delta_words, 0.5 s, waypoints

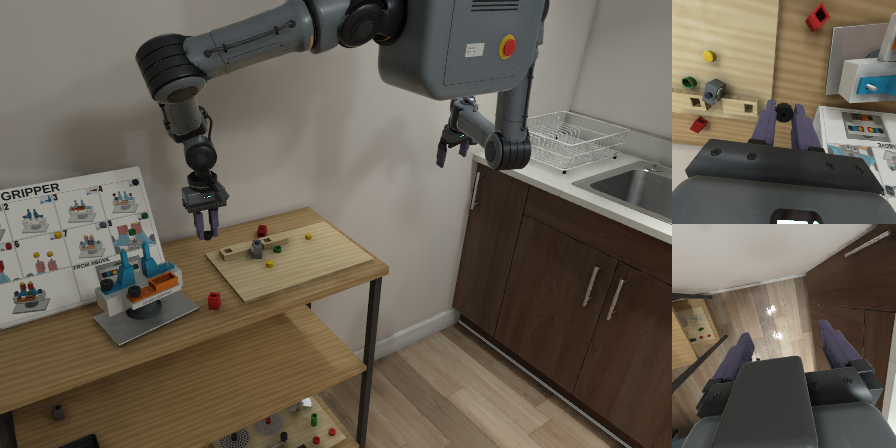R 423 611 1676, 3 95 31, 82 -20 54, 94. L -295 636 1136, 0 100 0, -86 1 -51, 25. Base. Camera 775, 2 47 88, 100 -4 0

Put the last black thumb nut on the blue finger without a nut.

R right 0 L left 47 up 20 near 64 ccw 48 close 24 B500500500
